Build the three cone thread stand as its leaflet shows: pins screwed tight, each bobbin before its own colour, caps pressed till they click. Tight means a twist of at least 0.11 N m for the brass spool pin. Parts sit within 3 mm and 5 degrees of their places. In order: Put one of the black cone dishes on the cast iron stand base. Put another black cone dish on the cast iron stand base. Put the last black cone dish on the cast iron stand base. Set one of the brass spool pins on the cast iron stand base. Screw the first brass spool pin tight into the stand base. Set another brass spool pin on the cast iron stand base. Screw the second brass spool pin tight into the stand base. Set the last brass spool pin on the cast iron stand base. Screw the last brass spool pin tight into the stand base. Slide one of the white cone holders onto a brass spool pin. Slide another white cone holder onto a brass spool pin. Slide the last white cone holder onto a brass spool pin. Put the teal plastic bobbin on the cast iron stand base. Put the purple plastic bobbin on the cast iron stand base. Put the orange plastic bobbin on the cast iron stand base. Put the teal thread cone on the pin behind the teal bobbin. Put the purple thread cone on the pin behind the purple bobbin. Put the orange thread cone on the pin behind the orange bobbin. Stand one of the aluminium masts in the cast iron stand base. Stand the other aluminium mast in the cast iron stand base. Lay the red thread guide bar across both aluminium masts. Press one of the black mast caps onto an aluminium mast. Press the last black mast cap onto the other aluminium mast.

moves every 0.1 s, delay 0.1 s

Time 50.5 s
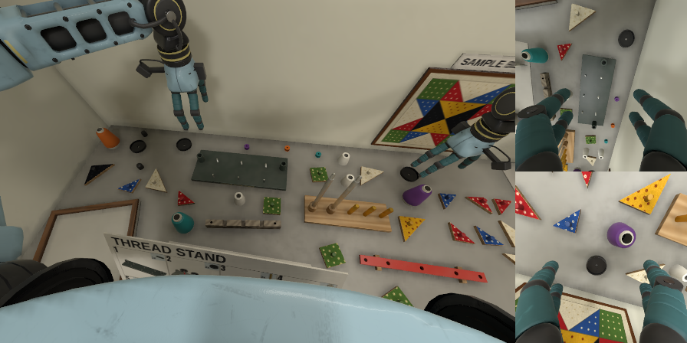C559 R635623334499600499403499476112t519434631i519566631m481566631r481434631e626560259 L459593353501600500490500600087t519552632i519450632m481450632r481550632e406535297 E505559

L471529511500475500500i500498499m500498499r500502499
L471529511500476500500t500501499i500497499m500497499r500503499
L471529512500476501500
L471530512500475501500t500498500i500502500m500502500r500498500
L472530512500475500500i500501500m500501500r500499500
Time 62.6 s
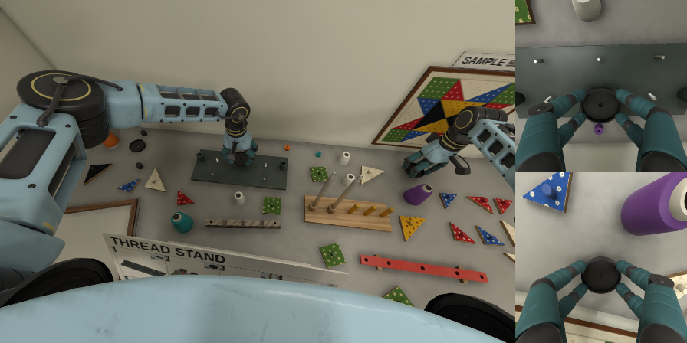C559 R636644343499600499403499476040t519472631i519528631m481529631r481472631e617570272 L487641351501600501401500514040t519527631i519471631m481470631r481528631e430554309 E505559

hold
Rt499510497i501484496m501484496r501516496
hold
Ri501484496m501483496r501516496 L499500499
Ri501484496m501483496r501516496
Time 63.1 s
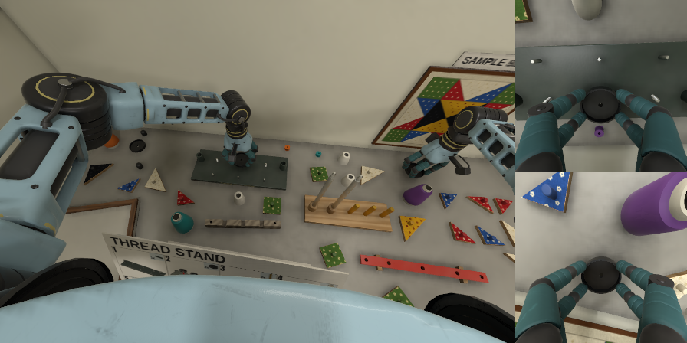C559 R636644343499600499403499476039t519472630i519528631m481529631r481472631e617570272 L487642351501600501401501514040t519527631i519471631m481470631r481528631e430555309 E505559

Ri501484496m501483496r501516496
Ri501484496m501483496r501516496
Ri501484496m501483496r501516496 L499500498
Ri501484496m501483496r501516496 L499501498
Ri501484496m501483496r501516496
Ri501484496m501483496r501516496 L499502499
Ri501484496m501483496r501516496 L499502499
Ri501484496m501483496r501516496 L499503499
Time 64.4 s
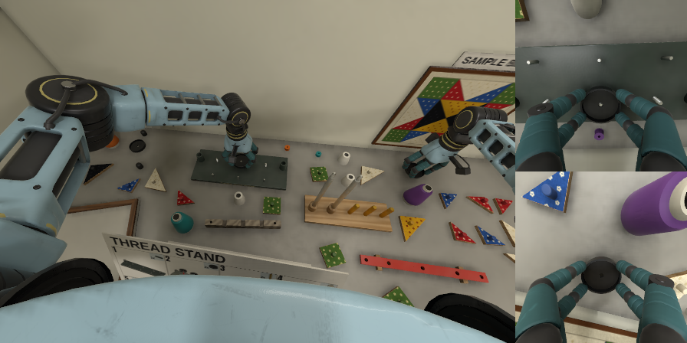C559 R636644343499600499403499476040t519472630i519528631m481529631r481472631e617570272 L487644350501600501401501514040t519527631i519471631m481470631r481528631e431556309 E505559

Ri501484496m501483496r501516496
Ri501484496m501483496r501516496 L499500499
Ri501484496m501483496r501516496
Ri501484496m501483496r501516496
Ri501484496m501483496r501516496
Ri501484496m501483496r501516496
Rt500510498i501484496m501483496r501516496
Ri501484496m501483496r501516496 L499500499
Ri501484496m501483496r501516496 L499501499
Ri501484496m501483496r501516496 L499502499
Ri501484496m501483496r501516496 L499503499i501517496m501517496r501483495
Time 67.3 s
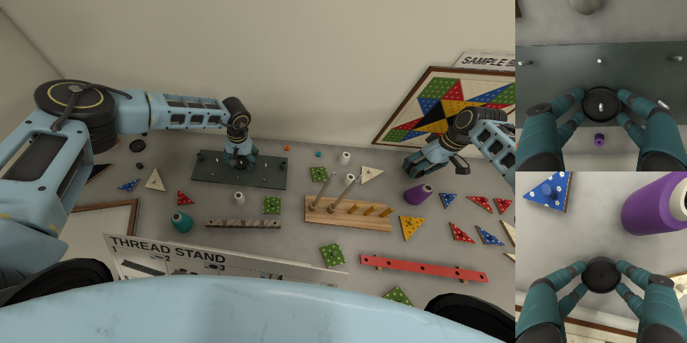C559 R636644343499600499403499476040t519472630i519528631m481529631r481472631e617570272 L487647351501600501401501514046t519531631i519469631m481467631r481531631e431557309 E505559

Ri502484496m502483496r502516496 Li500491500m500493500r500510500
Ri502484496m502483496r502516496 L499500498t500505500i500495500m500497500r500509500
Ri502484496m502483496r502516496 Lr500506500
Ri502484496m502483496r502516496
Ri502484496m502483496r502516496 L499500499r500499500
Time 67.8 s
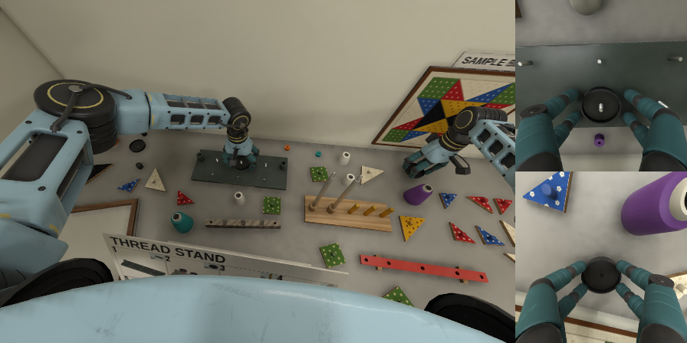C559 R636644343499600499403499476040t519472630i519528631m481529631r481472631e617570272 L487647350501600501401501514061t519538631i519461631m481462631r481541631e431557309 E505559

Ri502484496m502483496r502516496 Lr500497500
Ri502484496m502483496r502516496 Li500501500
Ri502484496m502483496r502516496 Lt500500501r500497500
Ri502484496m502483496r502516496
Ri502484496m502483496r502516496
Ri502484496m502483496r502516496 Lt500499500
R499497499i502484496m502483496r502516496 L499499499i500499500
R499492499i502484496m502483496r502516496 L499492499
R498484499i502484496m502483496r502516496 L498483499t500501500m500499500r500501500
R498472499i502484496m502483496r502516496 L496471499
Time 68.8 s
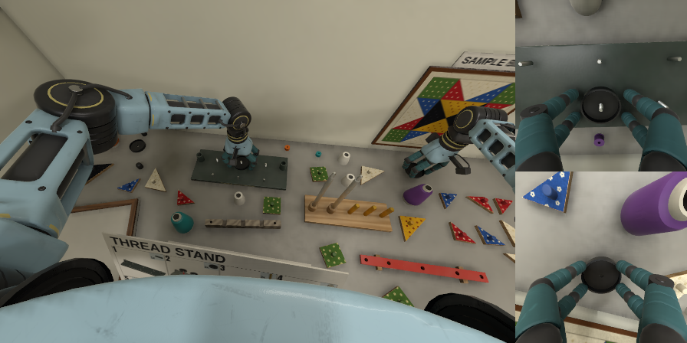C559 R636643343499600499403499476039t519472630i519528631m481529631r481472631e617569271 L487646350500600501401500514060t519538631i519462631m481462631r481538631e431556309 E505559

R496463499i502484496m502483496r502516496e507484495 L491463499t500502500i500499500m500498500
R491459499i502484496m502483496r502516496 L479465501501496500500r500501500
R483461500i502484496m502483496r502516496 L465472504501492500500i500498500r500502500
R473469501i502484496m502483496r502516496 L451483508501489500500t500501500
R465477502500501500500i502484496m502483496r502516496 L441491510501488500500t500501500m500499500
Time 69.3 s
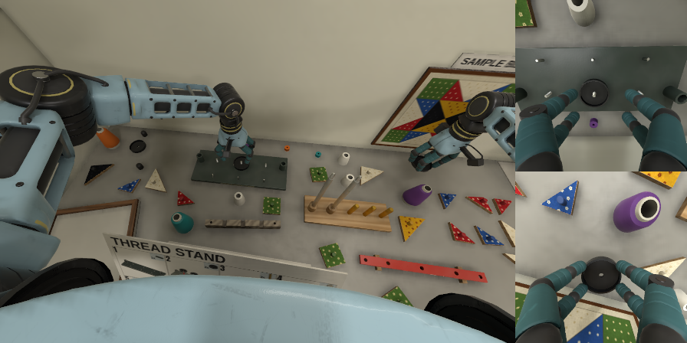C559 R633630343499600500403499476039t519472630i519528631m481529631r481472631e621564268 L481635351501600502400500510063t519540631i519460631m481460631r481540631e421550307 E505559

R456486503500502500500i502484496m502483496r502516496 L436495512501487501500t500501500
R449492504i502484496m502483496r502516496 L433497512501486501500t500502500i500499500m500498500r500501500
R444495504500502500500i502485496m502483496r502516496 L433497511502486501500
R440497504500502501500i502485496m502484496r502517496 L432497510502486501500i500498500r500502500
R438498505500502501500i502485496m502484496r502517496 L433496510502486501500e471496481
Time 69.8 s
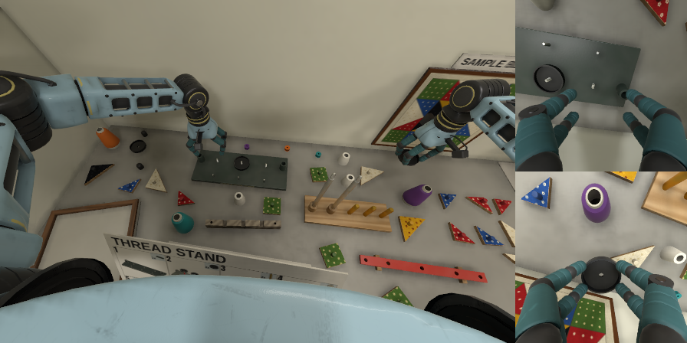C559 R616626345500600500402500478039t519473630i519528631m481529631r481472631e621565269 L456633355500600504400500492067t519542631i519459631m481459631r481541631e407549300 E505559

R438499505499502501500i502485496m502484496r502516496 L433496510502486500500t500501500i500498500m500499500r500502500e473496481
R439499505499502501500i502485496m502484496r502516496 L433496510502486500500
R439499505500502500500i502485496m502484496r502516496 L432496510502486500500t500501500m500498500
R439499505500502500500i502485496m502484496r502516496 L432496510502486501500t500501500i500499500r500501500
R439499504500502500500t500510498i500484496m500484496r500516496 L432496511502486501500t500501500i500498500r500501500
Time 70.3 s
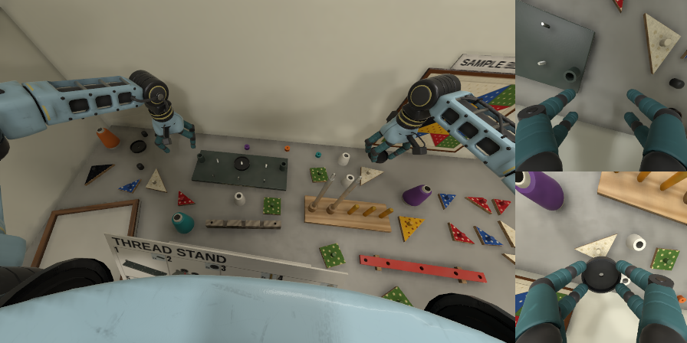C559 R592626347500600499402500481027t518478629i519521629m481521629r481480629e616568275 L430632359499600506403501474069t519543631i519457631m481457631r481543631e397548292 E505559

R440499505500502501500t500508499i500490497m500490497r500510497e479506524 L434498512502487501500t500501500
R440500506500503501500t500499503i500503504m500503504r500497504e477505524 L436501513502488501500i500499500r500501500
R440501506500504501500t500499503i500504504m500503504r500496504 L438507516
R441503504500505500500t500500502i500503504m500503504r500497504 L439512518501495501500
R442505502500506500500t500504500i500498501m500498501r500502501 L442516519
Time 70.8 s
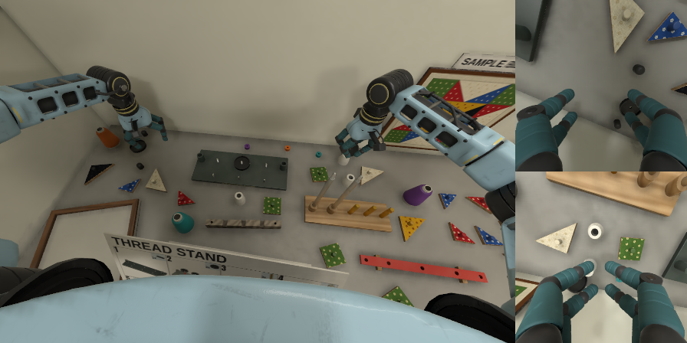C559 R569626349500600499401499485016t518482631i519515630m481515630r481486630e607570284 L405632365498600508409501459072t519544631i519456631m481457631r481543631e395551290 E505559

R443506501501506500500t500505500i500496500m500496500r500504500 L447518517i500501500
R443506501501507501500t500504500i500496500m500495500r500505500 L458522513
R443506500501507501500t500504500i500496500m500496500r500504500 L471525508t500499500i500502500m500502500r500498500
R444507499500507501500t500504500i500496500m500496500r500504500 L484525504i500501500m500501500r500499500
R445507499500507501500t500504500i500496500m500495500r500505500 L494522502
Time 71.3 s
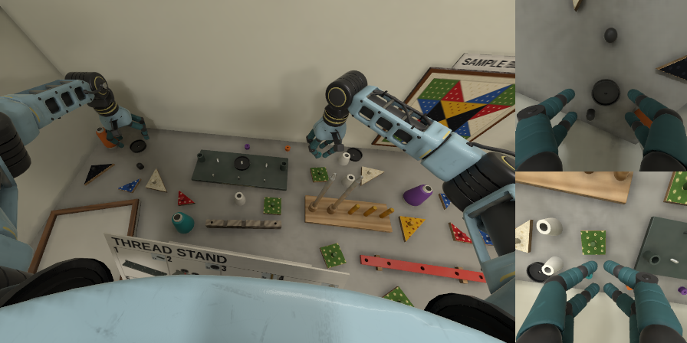C559 R547628349500600500400500494005t518489631i519510631m481510631r481491631e595573291 L387640370498600507409501458070t519543631i519457631m481457631r481543631e404559295 E505559

R446508499500508500500t500504500i500496500 L499515501
R448509498500508500500t500504500i500496500m500496500r500503500
R452510498501508500500t500501500i500498500m500497499r500503499
R458511498501508501500t500505498i500492497m500490496r500510496
R467510498501507501500t500509495i500485492m500484492r500516492
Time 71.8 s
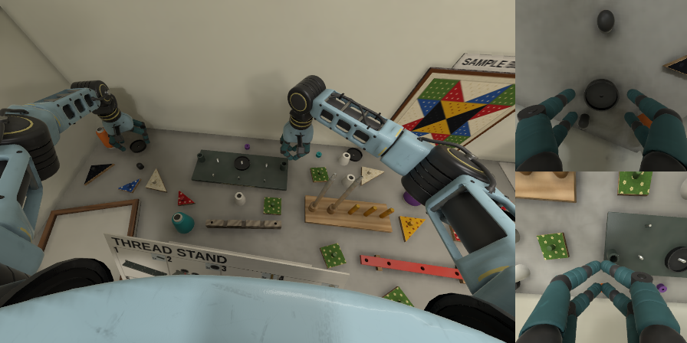C559 R526632349500600499400500505000t518493631i519507631m481507631r481494631e580576295 L386646371497600508409501458070t519543631i519457631m481457631r481543631e407563297 E505559

R476508499501506501500t500511495i500484491m500483491r500518491
R485504499i500485492m500483491r500517491
hold
L502498497
R501500498500500500500
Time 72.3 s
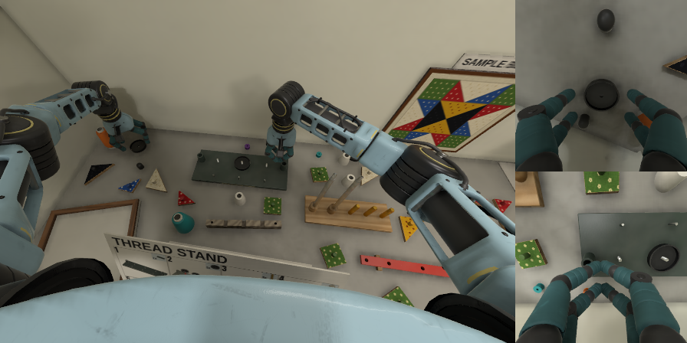C559 R518634349499600500401499511000t518494630i519505630m481506631r481495631e575577296 L386646371497600508409501458070t519543631i519457631m481457631r481543631e407563297 E505559

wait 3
R501499499
R502499499 L502498498
R503499500e500496502
L503497497
hold
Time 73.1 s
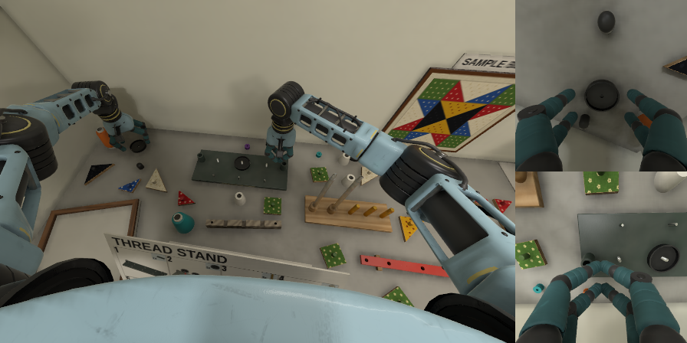C559 R518634349499600500401499511000t518494630i519505630m481506631r481495631e575576296 L386646371497600508409501458070t519543631i519457631m481457631r481543631e406562297 E505559

L502498498
hold
hold
hold
L502500498t500499500i500501500r500499500
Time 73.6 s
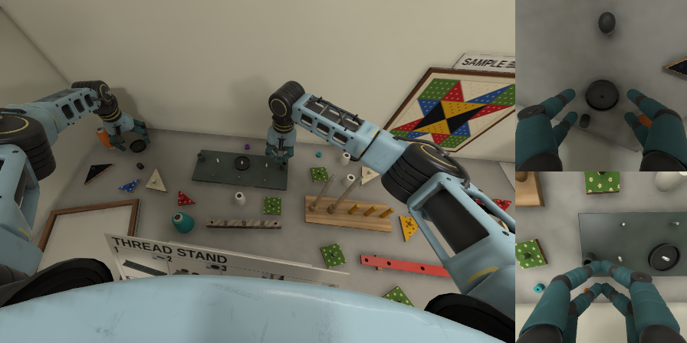C559 R519634349499600500401499511000t518494630i519505630m481506631r481495631e575576296 L387645371497600508409501458070t519543631i519457631m481457631r481543631e406562297 E505559

L502502498t500500499m500501500
L501505497t500496500i500507500m500507500r500493500
L501508497i500504500m500504500r500496500
L501509497t500496500i500506500m500506500r500494500
L501509497t500499500i500501500m500501500r500499500
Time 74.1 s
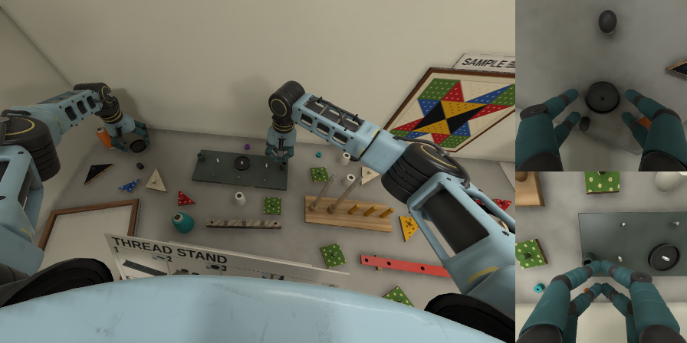C559 R519634349499600500401499511000t518494630i519505630m481506631r481495631e575576296 L387648370497600508409501458061t519539631i519462631m481462631r481538631e407564297 E505559

L502507497t500499500
L502505498i500499500m500499500r500501500
L501503498
hold
hold
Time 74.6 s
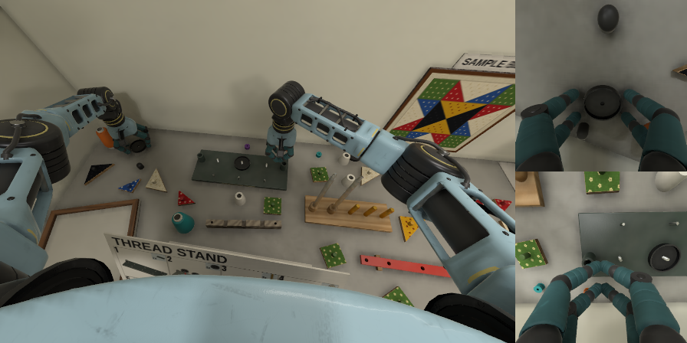C559 R519634349499600500401499511000t518494630i519505630m481506631r481495631e575576296 L387651370497600508409501458060t519538631i519462631m481462631r481538631e410566298 E505559

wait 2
Lt500495500i500505500m500505500r500495500
hold
Lt500495500i500505500m500505500r500495500
Li500504500m500504500r500496500
Lt500493499i500510499m500510499r500490499
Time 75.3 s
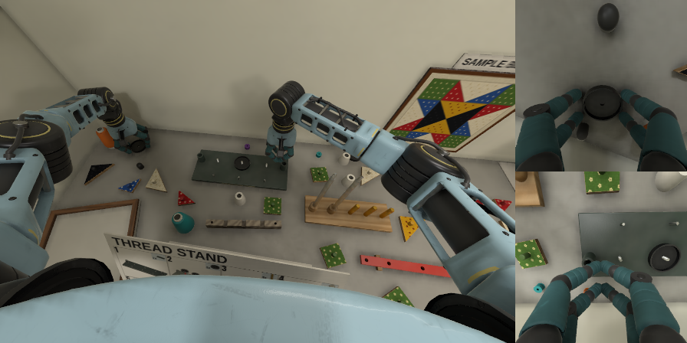C559 R519634349499600500401499511000t518494630i519505630m481506631r481495631e575576296 L387651371497600508409500458050t519533631i519467631m481467631r481533631e410566298 E505559

Lt500489498i500516497m500516497r500484497
Lt500501500i500499500m500499500r500501500
Li500496500m500497500r500504500
Lm500496501
hold
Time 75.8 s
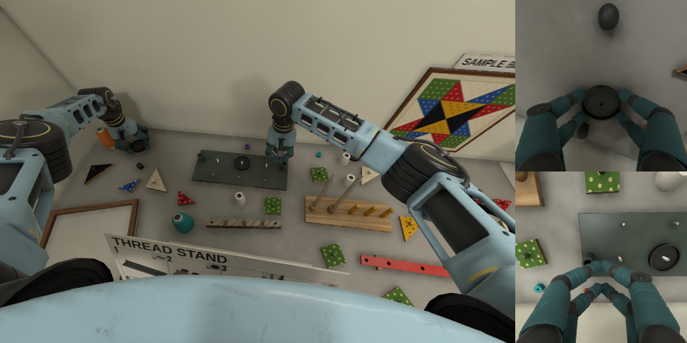C559 R519634349499600500401499511000t518494630i519505630m481506631r481495631e575576296 L387651371497600508409501458047t519532631i519469631m481469631r481531631e410566298 E505559

Lm500499500r500501500
hold
Lr500499500
L502498497
L502498496
L502499495499500500500
L503499493498500499500
L504500492497500499500
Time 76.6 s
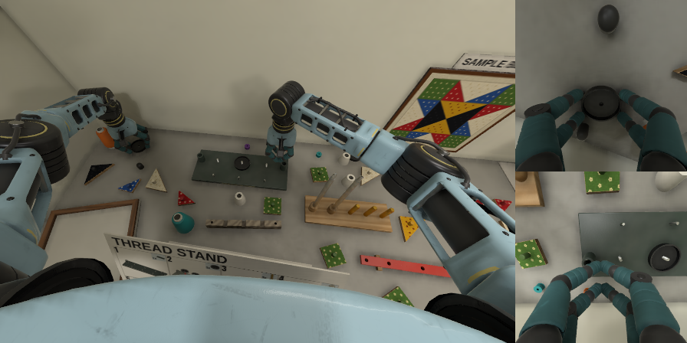C559 R519634349499600500401499511000t518494630i519505630m481506631r481495631e575576296 L387651370497600508409500458048t519532631i519468631m481468631r481532631e409566298 E505559

L505500491497500498500
L505500490496500498500
L505500490
L504500490497500499500t500499500
L503500492498500499500
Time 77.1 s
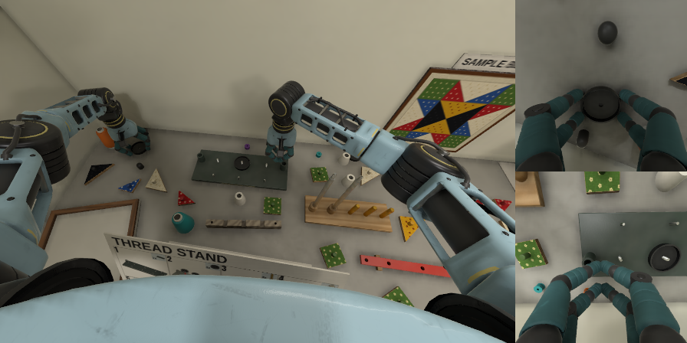C559 R519634349499600500401499511000t518494630i519505630m481506631r481495631e575576296 L388651367499600503409500458049t519532631i519468631m481468631r481532631e408566297 E505559

L502500493498500499500
hold
hold
hold
hold
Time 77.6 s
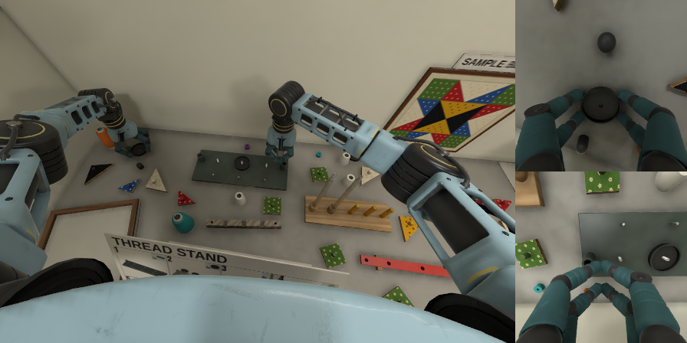C559 R519634349499600500401499511000t518494630i519505630m481506631r481495631e575576296 L389651366500600501409501458047t518531631i519468631m481468631r481532631e408566297 E505559

Lt500495500i500505500m500505500r500495500
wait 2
Lt500499500i500502500m500503500r500498500
Lt500495499i500508498m500510498r500491498
Lt500491498i500515497m500516497r500485497
Lt500489497i500517496m500518496r500483496
Lr500483496
Li500515497
L501499498t500491498
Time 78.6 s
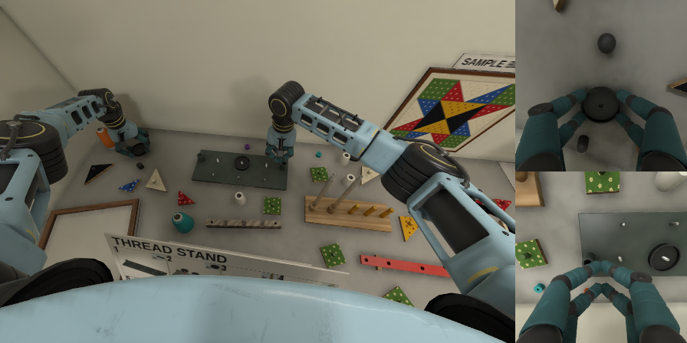C559 R519634349499600500401499511000t518494630i519505630m481506631r481495631e575576297 L389651366500600501409501458039t519527630i519472631m481470631r481529631e408566297 E505559

L501497498
L501494498
L501490498
L501487498
L502487498
L501488498
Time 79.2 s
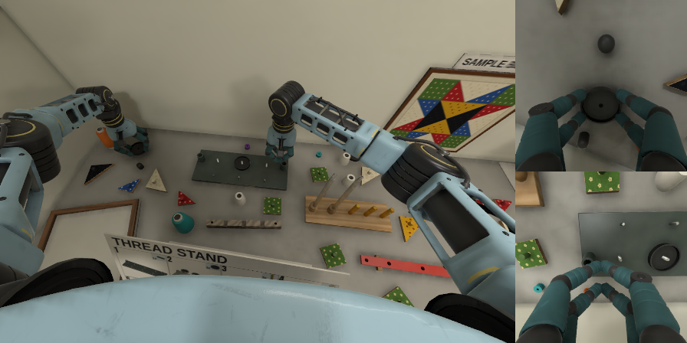C559 R519634349499600500401499511000t518494630i519505630m481506631r481495631e575576296 L389648366500600501409500458039t519527630i519472631m481470631r481529631e406563296 E505559

L502491498
hold
hold
L501497498
hold
hold
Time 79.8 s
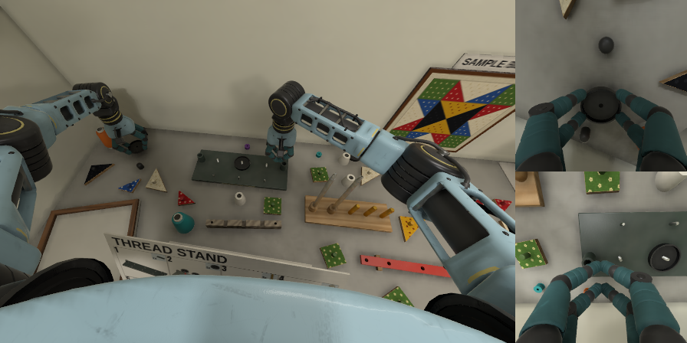C559 R519634349499600500401499511000t518494630i519505630m481506631r481495631e575576296 L389646366500600501409501458039t519527630i519472631m481470631r481529631e405562296 E505559

hold
R508498499 L504493497
R516497499501501500500t500506497i500490495m500489494r500511494 L508487496
R526494499503502500500t500496499i500502499m500501498r500498498 L514478495
R534492499504502500500t500494501i500507501m500506500r500493500 L521472494e486478493
R542489499505502499500t500484501i500517501m500516500r500483500 L529472492500503500500
